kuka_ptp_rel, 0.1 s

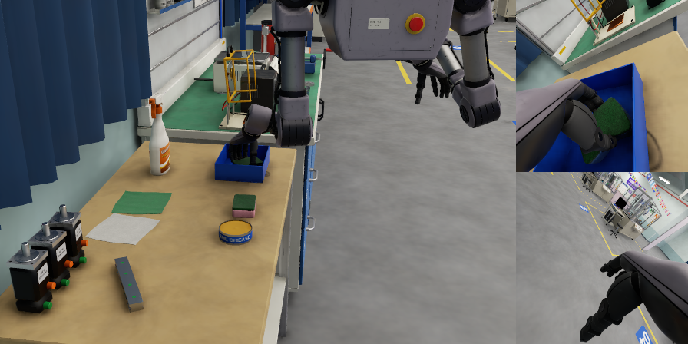R joints 2 20 127 162 110 -129, 419 -331 247, -1 -9 -100, 53 -85 7, 96, tips 15 -12 123, 26 105 124, 5 106 125, -16 106 122, -40 102 103. L joints -10 -2 91 -19 -47 28, 416 292 26, 0 0 -100, -94 -34 0, 43, tips 15 -13 125, 23 -73 125, 5 -71 126, -13 -67 123, -32 -66 110. Torso joints 654. Base. Camera -1403 471 750, 92 -11 -38, -11 -99 1

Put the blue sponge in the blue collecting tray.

L: GRIP(44.9)
L: SET_thumb({thumb_x -0.1, thumb_y 6.1, thumb_z 0.4})
L: SET_index({index_x 0.5, index_y -6.1, index_z 0.5})
L: SET_middle({middle_x 0.0, middle_y -7.7, middle_z 0.3})
L: SET_ring({ring_x -0.5, ring_y -6.5, ring_z 0.5})
L: SET_little({little_x -1.6, little_y -6.7, little_z 0.5})
